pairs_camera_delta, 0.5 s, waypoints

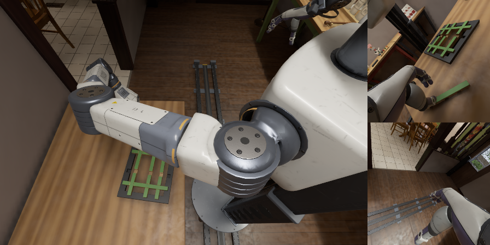R 442 -396 782, -3 51 86, -64 -67 38, 96, tips 15 -12 123, 21 106 124, 4 106 125, -13 107 122, -28 104 102. L -243 -43 791, -1 52 86, -86 -44 26, 29, tips 15 -25 125, 24 -69 125, 6 -69 126, -10 -40 66, -21 -39 59. Base. Camera 733, 3 -51 -86

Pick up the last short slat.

R: position x=+0 y=+0 z=+0 rotation rx=+0.0 ry=-0.1 rz=+0.1 | L: position x=-3 y=-11 z=+14 rotation rx=+0.0 ry=+0.4 rz=+2.1 grip=-1 thumb thumb_x=+0 thumb_y=+0 thumb_z=+0 index index_x=+0 index_y=-1 index_z=+0 middle middle_x=+0 middle_y=+0 middle_z=+0 ring ring_x=+0 ring_y=+0 ring_z=+0 little little_x=+0 little_y=+0 little_z=+0 | base forward=+0 left=+0 turn_left=+0.0
